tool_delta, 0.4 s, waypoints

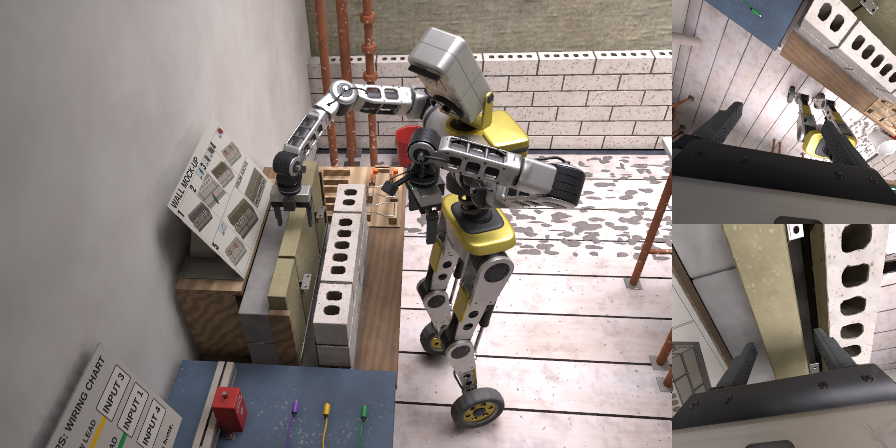R -210 1143 1308, -1 100 0, 99 1 -11, 80. L 127 911 1016, 0 100 0, -23 0 97, 110. Base. Camera 1470, -5 66 75, 100 8 0

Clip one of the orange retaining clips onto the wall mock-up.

R507504465499500482500 L500500500 B500500500
